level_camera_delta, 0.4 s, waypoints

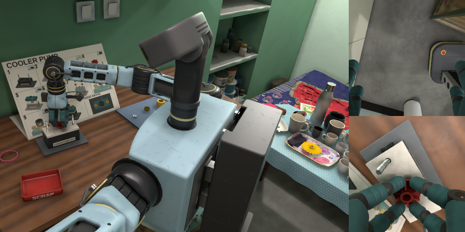R -346 717 984, 0 100 1, 11 1 -99, 4, tips 20 -9 129, 19 11 129, -19 10 130, -19 -10 130. L -400 590 313, 0 100 0, 44 0 90, 112, tips 19 66 131, 19 -66 131, -19 -66 131, -19 66 131. Base. Camera 811, 6 55 84, 99 -11 0

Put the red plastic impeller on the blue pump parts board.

R500489500500500500496t499509496i500486493m500485492r500516492 L500500500 B500500500
